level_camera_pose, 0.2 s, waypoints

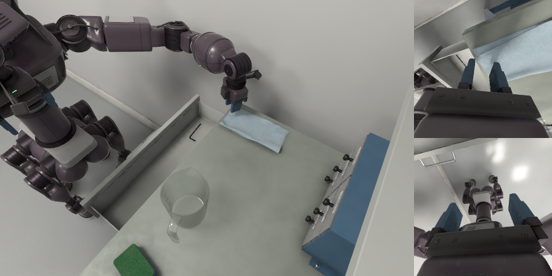R -431 430 388, 0 100 0, -59 0 -81, 94. L 94 647 627, 0 100 0, 39 0 -92, 32. Camera 1565, 0 81 59, 100 1 0
R392607347500600500441500419094 L523662407500600500539500408032

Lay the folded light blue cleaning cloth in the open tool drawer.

L523661405500600500553500415032
